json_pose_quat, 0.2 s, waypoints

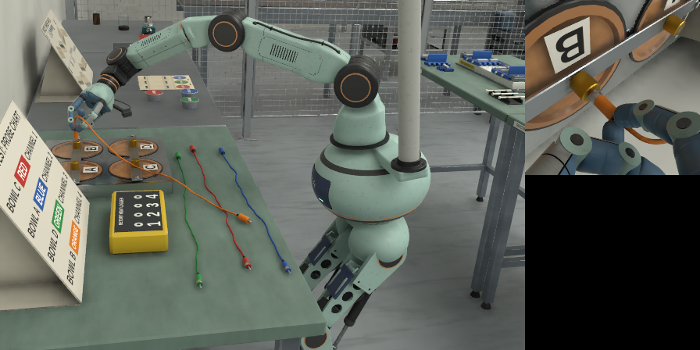R 714 -152 96, 53 63 -57, 35 46 82, 15, tips 0 28 101, 8 6 143, -7 5 143. Base. Camera 641 1574 689, -24 -89 -39, -97 24 5
{"arm": {"position": [0.714, -0.152, 0.096], "rotation": [0.166, 0.292, 0.837, 0.431], "gripper": 0.015, "thumb": [0.000, 0.028, 0.101], "index": [0.008, 0.006, 0.143], "middle": [-0.007, 0.005, 0.143]}, "base": [0.000, 0.000, 0.000]}

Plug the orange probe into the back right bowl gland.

{"arm": {"position": [0.717, -0.149, 0.094], "rotation": [0.162, 0.293, 0.839, 0.429], "gripper": 0.017, "thumb": [0.000, 0.028, 0.102], "index": [-0.009, -0.003, 0.132], "middle": [0.010, -0.003, 0.132]}}
